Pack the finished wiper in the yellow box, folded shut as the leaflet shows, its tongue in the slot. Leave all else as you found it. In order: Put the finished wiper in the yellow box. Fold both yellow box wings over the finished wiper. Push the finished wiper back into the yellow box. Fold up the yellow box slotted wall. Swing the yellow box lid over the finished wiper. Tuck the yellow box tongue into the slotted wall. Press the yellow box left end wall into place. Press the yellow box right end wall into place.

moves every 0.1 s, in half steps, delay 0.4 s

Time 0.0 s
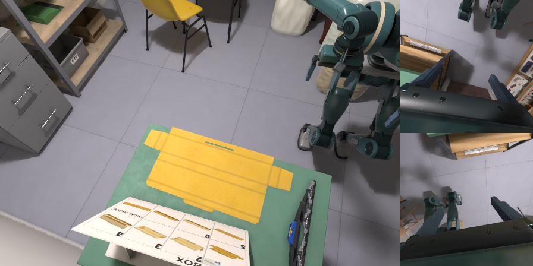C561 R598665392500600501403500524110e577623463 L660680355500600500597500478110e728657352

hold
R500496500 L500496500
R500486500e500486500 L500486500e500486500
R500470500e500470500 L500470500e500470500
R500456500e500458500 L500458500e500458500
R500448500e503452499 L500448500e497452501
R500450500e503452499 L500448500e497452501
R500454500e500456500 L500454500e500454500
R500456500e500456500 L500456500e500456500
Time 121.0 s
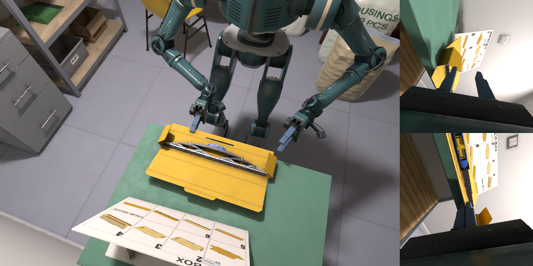C561 R482717372468500405500400500001e448692473 L562697347434499425492401509048e655680434

R500498500 L513490473492516488500
R502498501 L510490469494516489500
R509498500500496500500 L508494468494516489500
R518500499500492500500 L506496468492518488500
R525500498500488500500 L503496466492518488500
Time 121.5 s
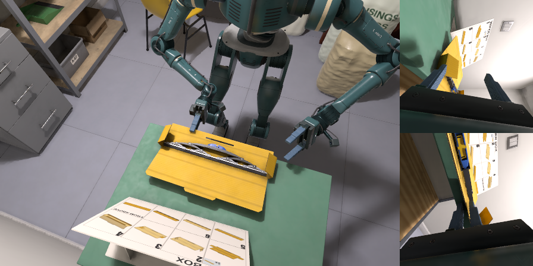C561 R482717372468500405500400500014e448693473 L566694341423501436483403518093e662664420

R530500496500488500500 L501498465492516488500
R534500494500488500500 L498502466492516488500
R538500493500488500500 L495502467492516488500
R542500491500488500500 L493504468495516487500e478480457
R543500489500488500500 L491504467495516487500
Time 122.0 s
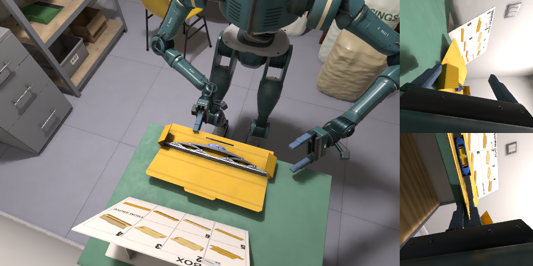C561 R486717372474500403500400500014e447692472 L568692333415507448476407527110e662654409

R545500488500488500500 L489504466492518488500
R547500489500488500500 L486508469492518490500
R548500487500486500500 L483506470492516490500
R547500484502488501500 L482508472492516488500
R549500485502488501500e514506475 L481510474493516486500
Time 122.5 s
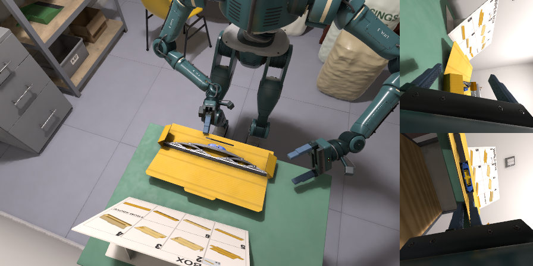C561 R497717369485500401500400500014e450693470 L566693324409514461471412537110e657650398

R549502485500488500500 L482512476492516488500
R547502484500488500500 L481514480492516488500
R547500484500488500500 L479514484492516488500
R544500485500488500500 L478512485492516488500
R541500484500488500500 L477514487492516488500
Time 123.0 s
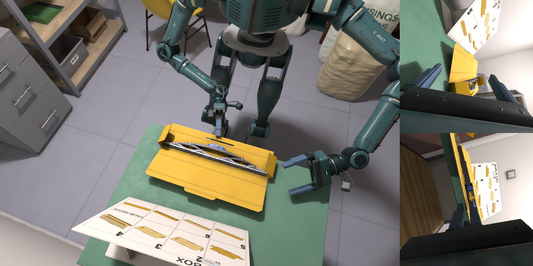C561 R510717366496500400500400500014e454695465 L562696316406522474468418548110e648645386

R538500484501488498500 L478514490492516488500
R537500486501488498500 L477514494492516488500
R534500487500486500500 L478512496492516488500
R529500485499488502500 L479512497492516488500
R524500487500488500500 L480514500492516488500
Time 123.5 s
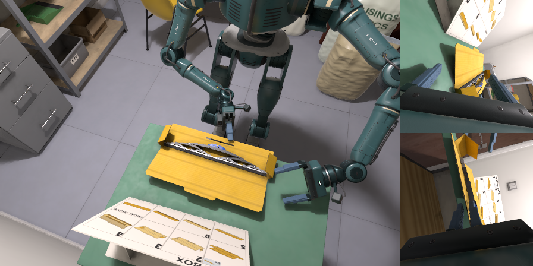C561 R521717361506500400500400500014e459696459 L556699312406530487468425558110e636642377

R520500490500488500486 L481512502492516488500
R510500493 L484512506492518488500
L487510505492518488500
L487510505492516488500
R500502500 L489510506494514489500
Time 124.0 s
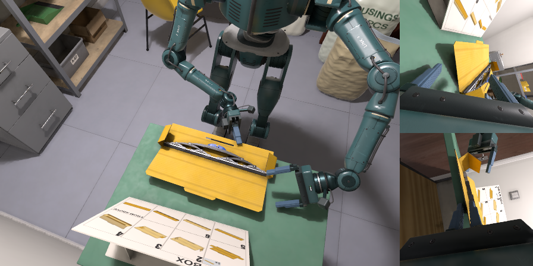C561 R529717358517500402500400500014e462696455 L551703312408540499470433568110e625639371

L494506504496510494500
hold
hold
hold
R500502500503500499500
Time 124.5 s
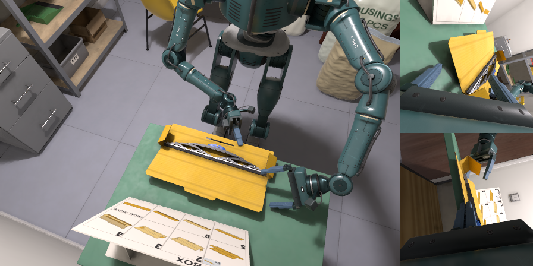C561 R530717357519500402500400500001e461695454 L547705313414550509474441576110e615637368

R500502500508500497500e493494497
R500500500513500495500
R500498500519500493500
R501498498526500492500
R499498497528500491500
R498498499529500489500
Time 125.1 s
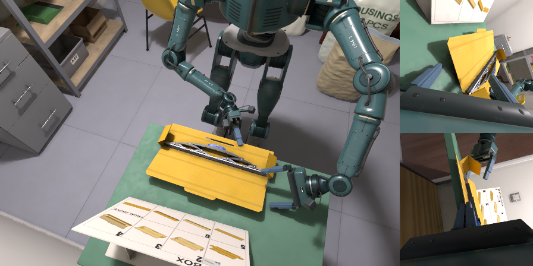C561 R530717357519502402500400498001e461695453 L547705313414550509474441577110e614637368

R498496499531500490500
R499498497532500488500
R499498497532500488500
R499498497532500488500
R499498497531498490500
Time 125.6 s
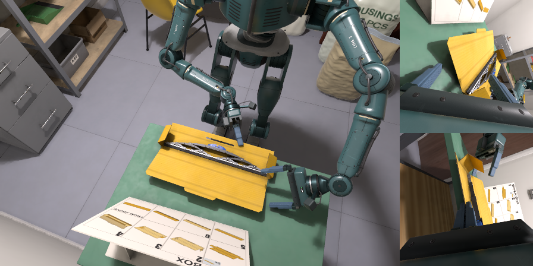C561 R530716357520521404493403477001e458693452 L547705313414550509474441577110e614637368

R499498497531498490500
R499498497532500488500
R500500496532500488500
R500500496532500488500e490468465
R501500498532500488500
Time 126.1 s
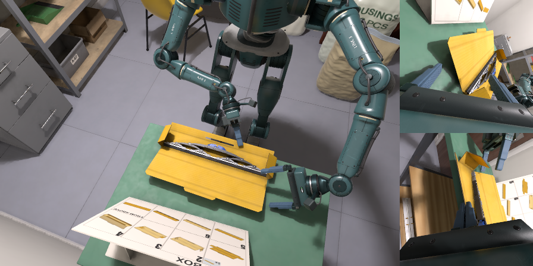C561 R530715356523544413484414452001e454687445 L547705313414550509474441577110e614637368

R501500498532500488500
R501500498532500488500
R499502497532500488500
R500502496532500488500
R500502496531500490500
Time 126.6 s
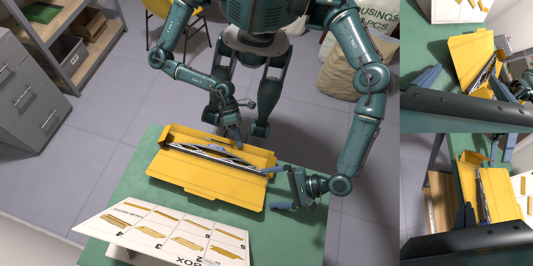C561 R530714356528564428477432430001e451680437 L547705313414550509474441577110e614637368

R500502496532500488500
R499502497532500488500
R499502497531502490500
R500504496531502490500
R498504495531500490500
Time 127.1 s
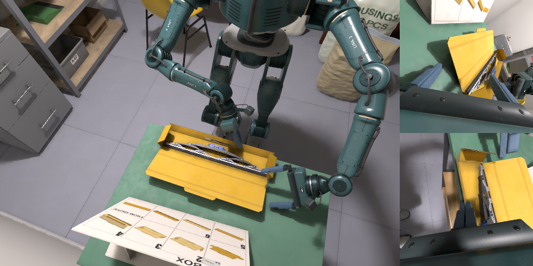C561 R529713355535578448472456415001e451673430 L547705313414550509474441577110e614637368

R498504495531500490500
R498504495531502490500
R498504495531502490500
R498506495531500490500
R498506495531500490500
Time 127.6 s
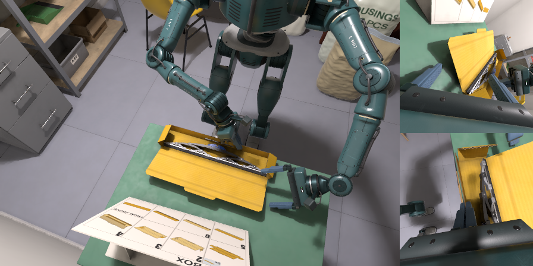C561 R529713354542586472470484406001e454669424 L547705313414550509474441577110e614637368

R498506495528502493500
R497506497522502495500
R499506497512502497500
R498506499505500498500
hold
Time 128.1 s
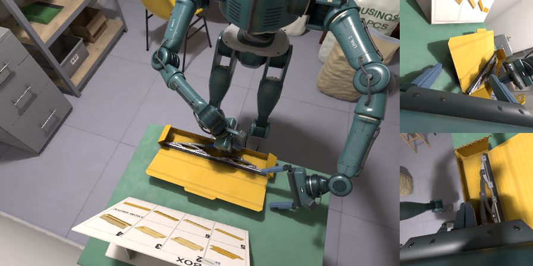C561 R529713353551586496470513406001e461667419 L547705313414550509474441577110e614637368

hold
hold
L497500503
L492500503
L489500504
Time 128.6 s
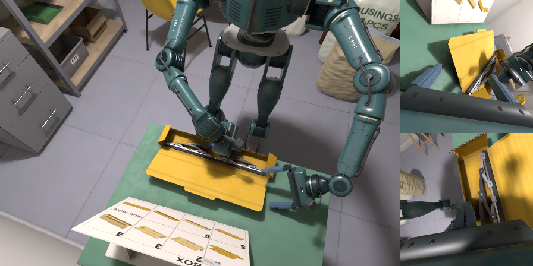C561 R529713353554584505471525408001e464665417 L547705313414550509474441577110e614637368

L488502503
L488502503
L488500503
L489500504
L489500504
L489502504
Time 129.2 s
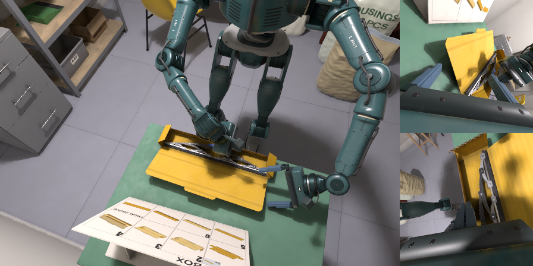C561 R529713353554584505470524408001e464665417 L545705314414550509474441577110e614637368

L488500503
L489500504
L489500504
L489502504
L493500506
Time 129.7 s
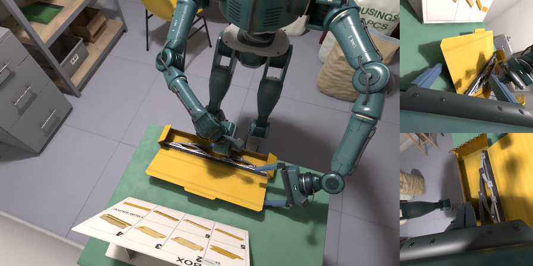C561 R529713353554584505470524408001e464665417 L542705315414550509474441577110e613636368

L500496509498502499500
L505496509498504499500
L504496511498504499500
L504496511497504501500
L503496512
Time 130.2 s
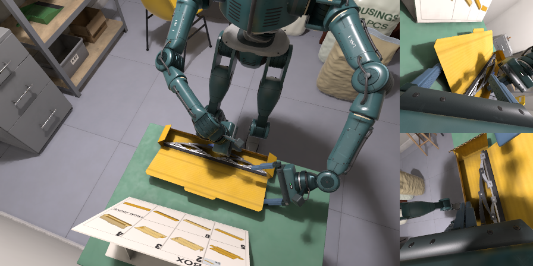C561 R529713353554584505470524408001e464665417 L540705316414550510474441577110e613636367

L504496511497504501500
L504496511
L504496511500504500500
L503498512500504500500
L503498512498504499500
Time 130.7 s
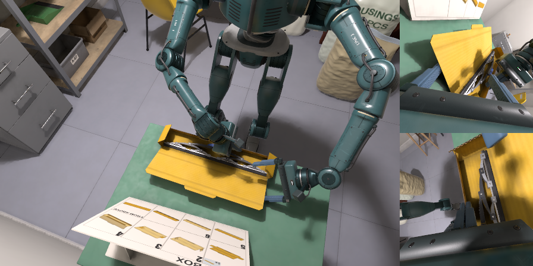C561 R529713353554584505470524408001e464665417 L541704319414550511477443579110e615634368

L503496512497504501500
L502496510497504501500
L502496510
L503496512498504499500
L503496512
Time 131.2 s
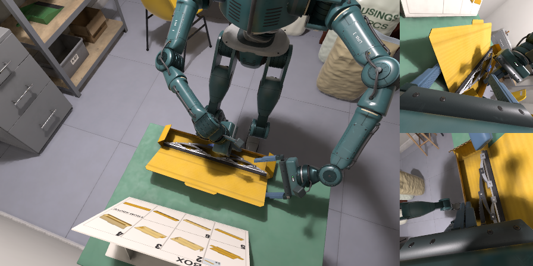C561 R529713353554584505470525408001e464665417 L542703322415550513479444580110e617631368

L503498512497506501500
L504498511497506503500
L506498511495508502500
L506498511496508500500
L506498511496508500500
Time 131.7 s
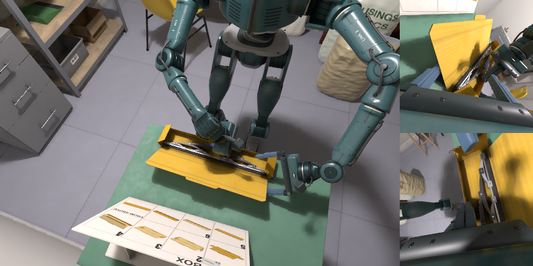C561 R529713353554584505470525408001e464665417 L543702325415550514481446582110e619629369

L507498510495506502500
L506498511495506502500
L506498511495508502500
L506498511495508502500
L506498511495508502500
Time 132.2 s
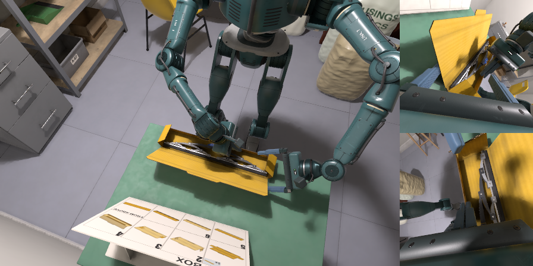C561 R529713353554584505471525408001e464665417 L544702328415550517487449585110e620628369

L508498512496508500500
L508498512494508499500
L506498511493506501500
L507498510495508502500
L507502508492510503500
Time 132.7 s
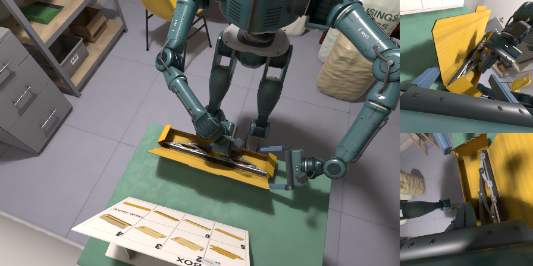C561 R529713353554584505471525408001e464665417 L546701330416550520494454588110e622626369

R499506497499502502500 L506506505485512504500
L509508504482514505500
L507510503484516506500
L508510502485516504500
L508510502482514505500
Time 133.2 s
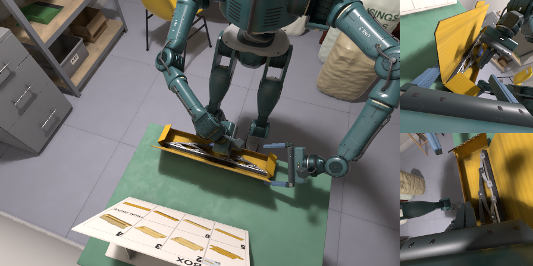C561 R529713353554584506471525408001e464665417 L548701333416550523501460592110e623625370

L508508502482514505500
L504506500488510503500
hold
hold
L499500502
